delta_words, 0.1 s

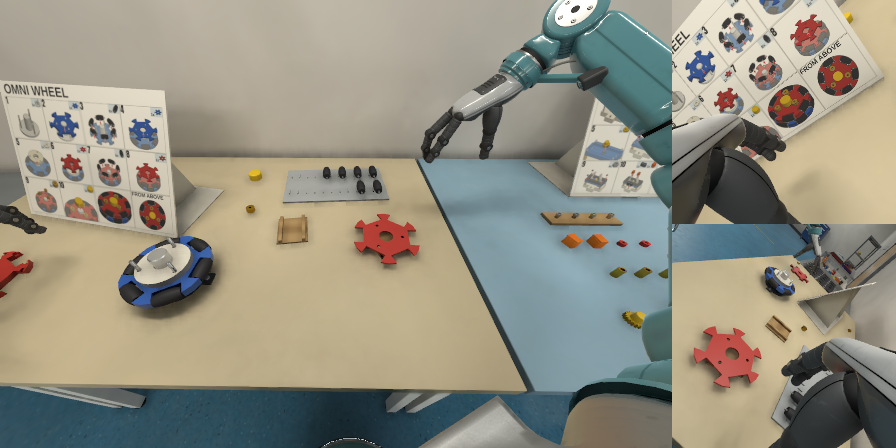R 244 215 423, 0 100 0, -100 0 -5, 96, tips 15 -10 124, 24 104 125, 6 104 126. L -551 292 229, 1 100 2, 4 2 -100, 96, tips 15 12 123, 24 -105 124, 6 -106 125. Base. Head -23 44. Camera 383, 0 70 72, 100 0 0

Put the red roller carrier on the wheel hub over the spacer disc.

R right 0 close 1t500500500i500500500m500500500 L left 62 down 9 near 1 ccw 17t500500500i500500500m500500500 E501500
